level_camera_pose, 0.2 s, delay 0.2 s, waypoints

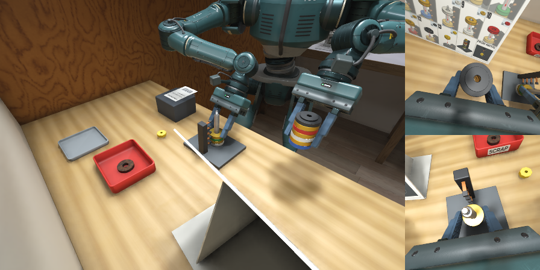R 33 379 507, -42 82 -39, -69 -1 72, 47. L 204 275 340, -41 82 -40, -69 0 72, 48. Base. Camera 443, -2 62 79, 100 3 0
R508595377458582461431499572047 L551569335459582460431500572048 B500500500

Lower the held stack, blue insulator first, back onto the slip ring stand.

R509595376458582460431500573064 L551569335458582461431499572038
